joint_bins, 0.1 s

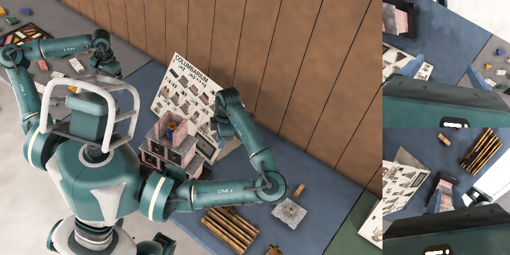R joints 147 66 -116 119 -58 102 -70, 328 -288 282, -1 1 -100, -85 -53 0, 27. L joints 134 48 -110 107 -59 96 50, 396 212 281, 0 0 -100, 10 99 0, 104. Torso joints 346. Base. Camera -486 -507 1308, 61 25 -75, 42 -91 4

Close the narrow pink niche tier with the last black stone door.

127 136 125 133 121 128 137 54 128 128 128 128 128 128 128 241 128 128 128 128
